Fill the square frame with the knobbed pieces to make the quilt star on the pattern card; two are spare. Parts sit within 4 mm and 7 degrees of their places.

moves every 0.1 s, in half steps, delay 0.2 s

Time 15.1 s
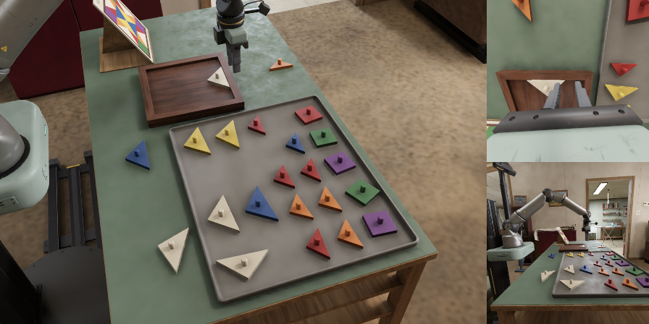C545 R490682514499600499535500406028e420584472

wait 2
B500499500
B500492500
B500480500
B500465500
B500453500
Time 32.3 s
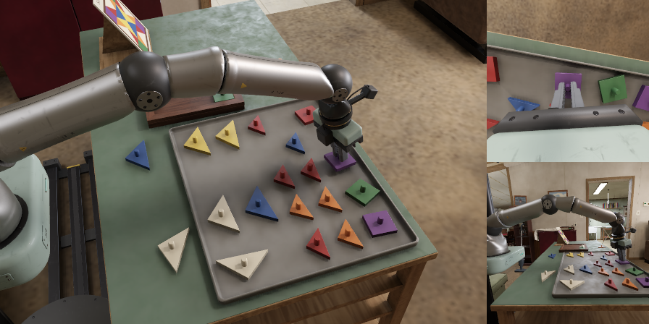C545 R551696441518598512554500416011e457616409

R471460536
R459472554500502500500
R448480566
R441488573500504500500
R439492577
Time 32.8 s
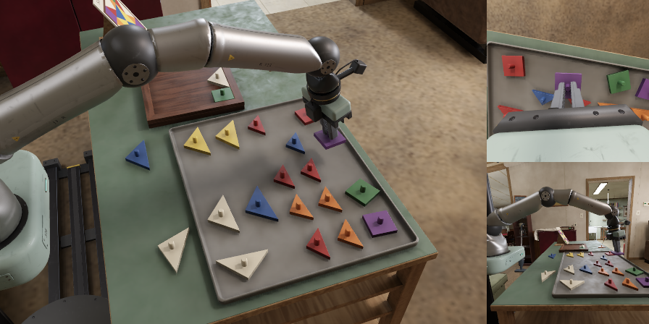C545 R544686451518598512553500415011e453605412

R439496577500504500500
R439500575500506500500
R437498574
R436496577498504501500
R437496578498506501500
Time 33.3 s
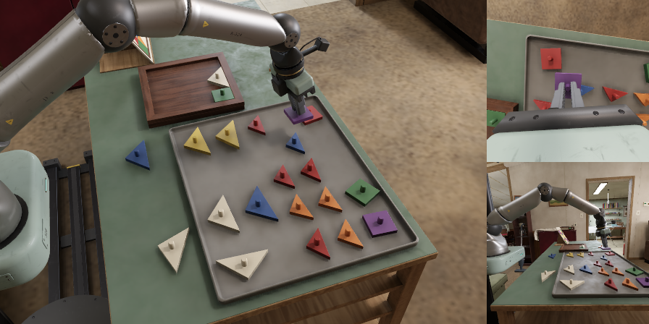C545 R527685472519598511549500413011e443595423

R438498583
R435498582500504500500
R434500581500506500500
R435498580
R440498579500504500500
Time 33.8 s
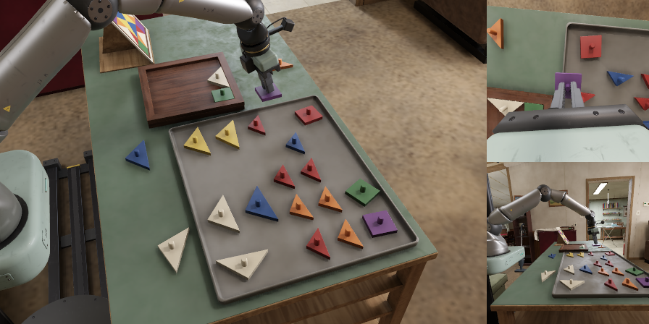C545 R510684495519598509545500411011e434592436

R440498579500506500500
R440500579
R439498577502504499500
R438498576503504501500
R440498572500504500500
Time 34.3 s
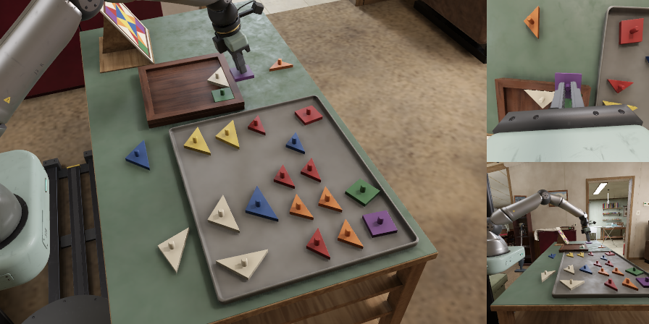C545 R493683517520598509542500409011e424594448

R444500571500504500500
R449500568500504500500
R455504559
R463508552
R464510546
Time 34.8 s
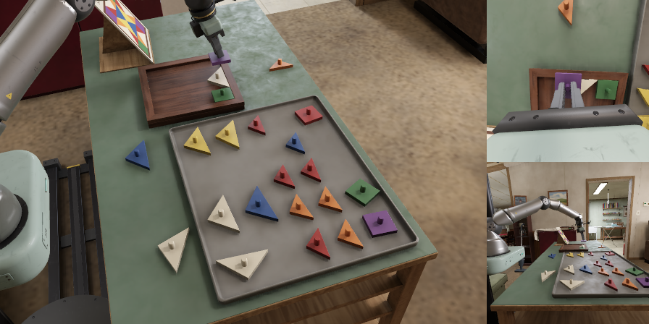C545 R478683536520598508538500407011e416600459

R470518537
R478524529500502500500
R488528515
R495528503
R500522500
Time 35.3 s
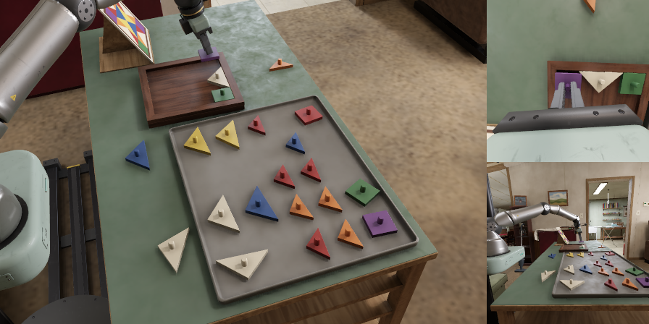C545 R470688547520598508537500407011e412609466

R502518499
R502510499
hold
hold
hold
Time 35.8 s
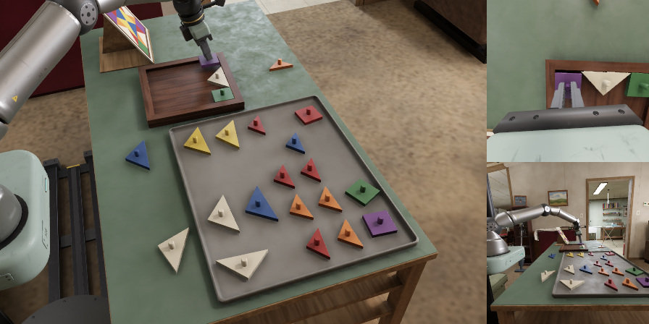C545 R470693547520598508537500407011e412612467

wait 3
R500502500
R500504500
R500506500
R500506500
R500506500
R500506500
R500506500
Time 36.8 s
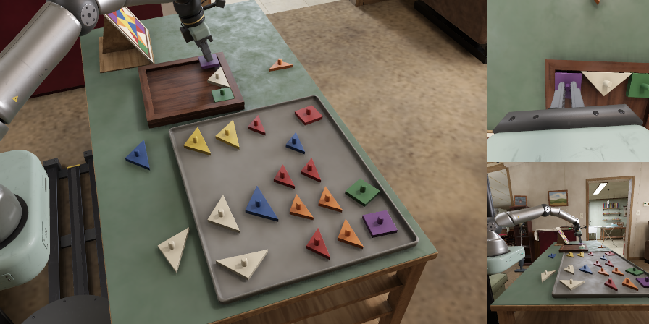C545 R470694546520598508537500407011e412612467

R503506501
R504506502
R502506503
R501504502
R501504502
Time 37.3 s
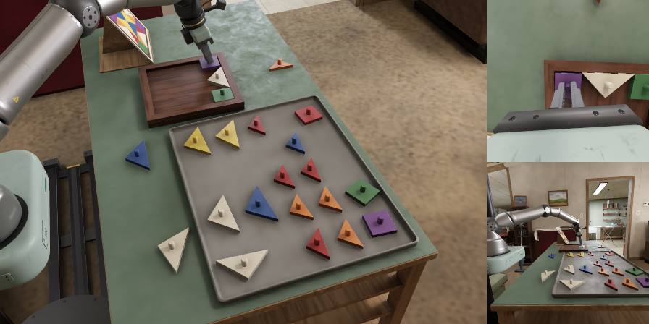C545 R470696547520598508537500407011e413614467

R503504501
hold
hold
hold
hold
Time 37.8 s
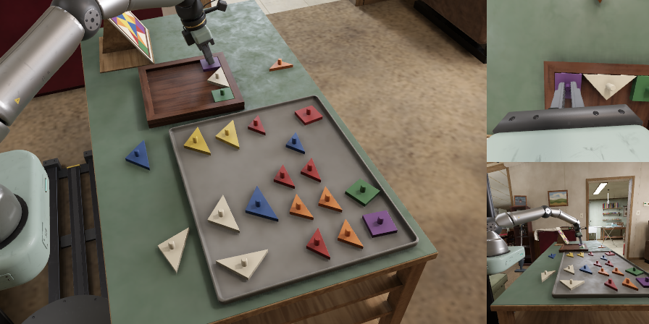C545 R470697547520598508537500407011e413615468

hold
hold
hold
R500500500500500500517
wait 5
R500488500
R500476500
R504466495
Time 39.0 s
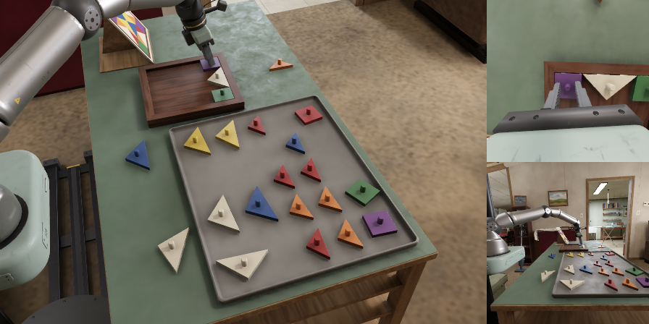C545 R470697547520598508537500407028e413615468

R509462489
R519464475
R531472460
R541480446500502500500
R546488435
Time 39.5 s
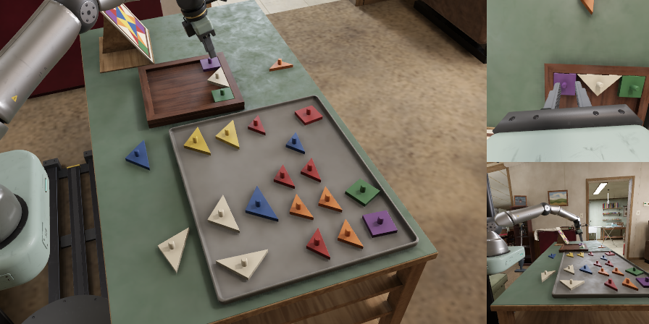C545 R473688544520598508537500407028e414609465

R550494428500504500500
R554500423502506499500
R555502420502506499500
R555502417499506498500
R558500418499506498500
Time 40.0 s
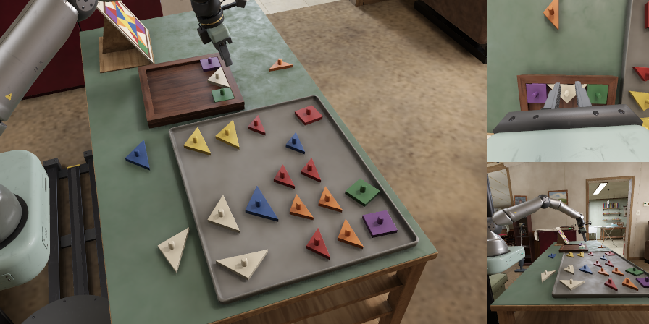C545 R486685526521598508534500406028e419597455

R559500419500506500500
R557498420500506500500
R554500423500506500500
R554500423499506498500
R556498422501506497500e529490457
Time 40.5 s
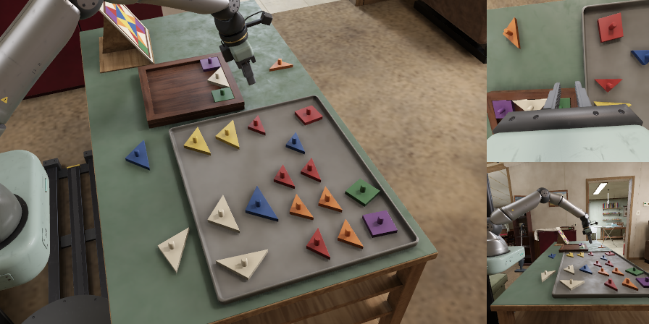C545 R501685503522597507529500404028e426591444

R554498423502506499500
R554498423500506500500
R552502424499506498500
R551502422499506498500
R553502421500506500500
